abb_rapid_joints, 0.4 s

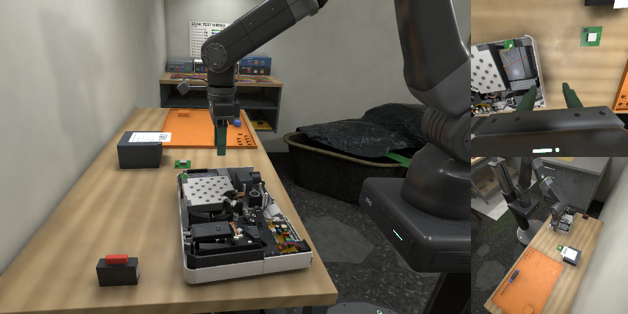R joints 9 41 84 0 55 -15, 556 -145 108, 0 0 -100, 11 -99 0, 52. Torso joints 490. Camera 566 523 379, -7 -91 -41, -100 6 5
MoveAbsJ [9.0,40.8,83.9,-0.1,55.4,-15.5], vmax, fine, tool0;
g_MoveTo 52.0;
Set_torso [489.6];

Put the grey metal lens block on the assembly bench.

MoveAbsJ [3.2,34.6,95.9,-0.1,49.5,-12.0], vmax, fine, tool0;
g_MoveTo 58.0;
